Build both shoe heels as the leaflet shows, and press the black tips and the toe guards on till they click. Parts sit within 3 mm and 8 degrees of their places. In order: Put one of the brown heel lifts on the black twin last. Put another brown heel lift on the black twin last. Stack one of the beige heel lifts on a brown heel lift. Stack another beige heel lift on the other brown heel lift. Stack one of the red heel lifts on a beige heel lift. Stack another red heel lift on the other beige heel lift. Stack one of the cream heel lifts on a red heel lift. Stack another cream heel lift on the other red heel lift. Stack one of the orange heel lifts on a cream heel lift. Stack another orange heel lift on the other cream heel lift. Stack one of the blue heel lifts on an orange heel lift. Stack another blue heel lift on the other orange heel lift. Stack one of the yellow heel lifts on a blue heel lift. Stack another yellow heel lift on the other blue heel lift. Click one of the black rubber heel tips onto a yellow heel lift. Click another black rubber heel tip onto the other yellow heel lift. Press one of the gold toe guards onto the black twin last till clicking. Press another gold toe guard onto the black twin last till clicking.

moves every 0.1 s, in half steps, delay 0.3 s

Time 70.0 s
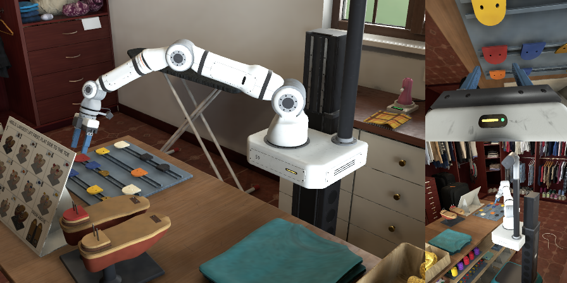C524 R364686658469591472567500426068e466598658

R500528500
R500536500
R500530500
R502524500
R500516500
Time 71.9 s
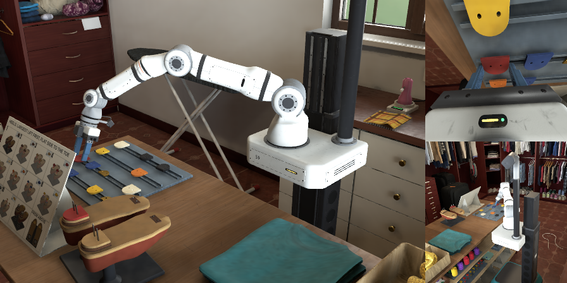C524 R364695658469591472567500426054e465603658

R552422425500492496500
R565430408499492490500
R568444400499494486500
R568452394501496484500
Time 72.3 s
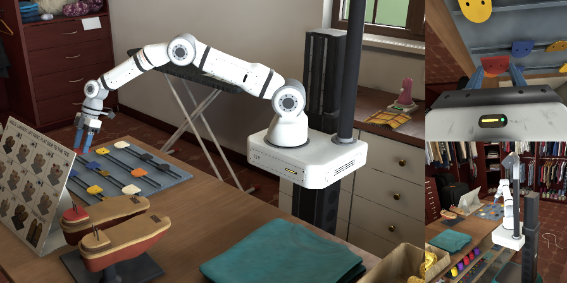C524 R369682651469591471569500427054e468592656

R568458390501498484500
R568462388503498484500
R564466388503498486500
R562468386505498488500
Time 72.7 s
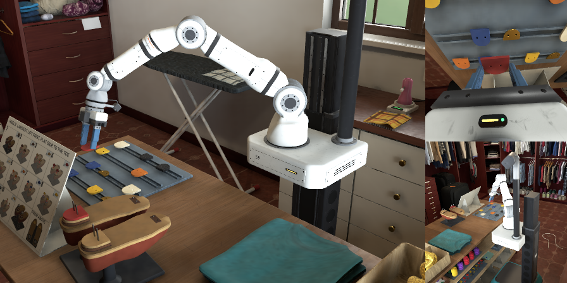C524 R382671630478593470571494430054e477576645

R557470384505500490500
R555472383507500490500
R553474381508500492500
R549476379508500494500
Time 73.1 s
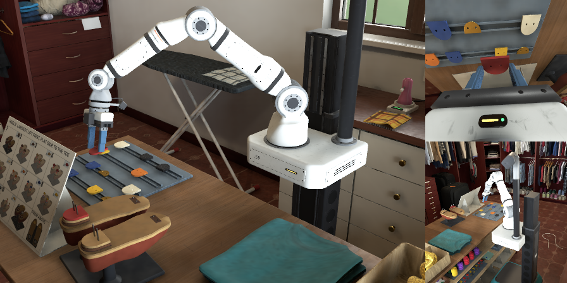C524 R396664607488596473571490430054e484567633

R545478379508502496500
R543478379508502498500
R539480378508504502500
R535480374506504504500
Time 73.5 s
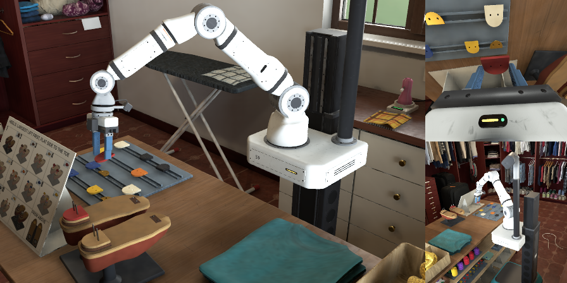C524 R406659582492597479570490429054e490563621

R533484374506504504500
R529484372504504506500
R525484370503506510500
R523486370499506510500
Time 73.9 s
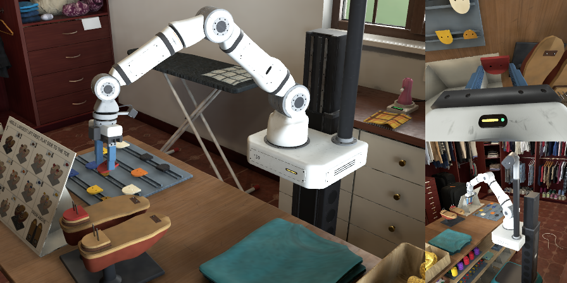C524 R414655556491598485568495427054e495563608

R518488369497506512500
R514490369495506512500
R512490367493506514500
R508492365491506515500
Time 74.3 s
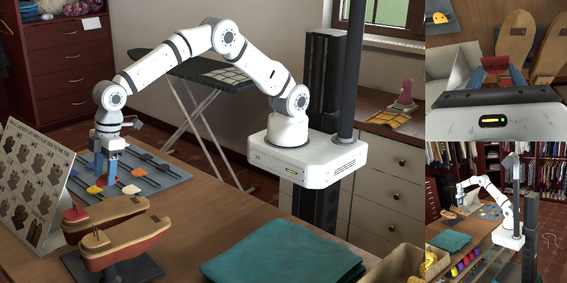C524 R420652529485598487565500424054e498568594

R506496369487506517500
R503500376485506515500
R500502396485504513500
R498506426489504511500
